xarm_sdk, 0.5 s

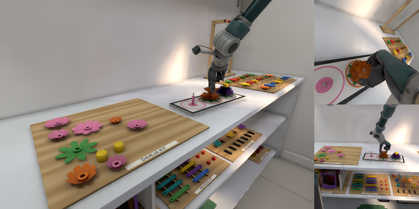R 315 -577 68, 2 1 -100, 42 -91 -1, 36, tips 15 10 124, 15 80 125, 6 44 69, -10 41 61, -21 40 55. Base. Camera 100 158 261, 54 -77 -35, -82 -57 -2
arm.set_servo_cartesian([315.0, -576.9, 67.9, -179.7, -1.2, 24.9])
arm.set_gripper_position(322)
arm.move_thumb(15.2, 10.3, 124.5)
arm.move_index(14.8, 79.7, 125.4)
arm.move_middle(6.2, 43.6, 68.5)
arm.move_ring(-10.1, 41.0, 61.1)
arm.move_little(-21.4, 40.4, 54.9)
base.move(0.0, 0.0, 0.0)

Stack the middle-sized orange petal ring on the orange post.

arm.set_servo_cartesian([315.3, -576.8, 58.1, -179.7, -1.2, 24.9])
arm.set_gripper_position(193)
arm.move_thumb(15.7, 14.3, 124.4)
arm.move_index(15.3, 76.0, 125.2)
arm.move_middle(6.2, 43.6, 68.9)
arm.move_ring(-10.2, 41.1, 61.1)
arm.move_little(-21.1, 40.4, 54.7)
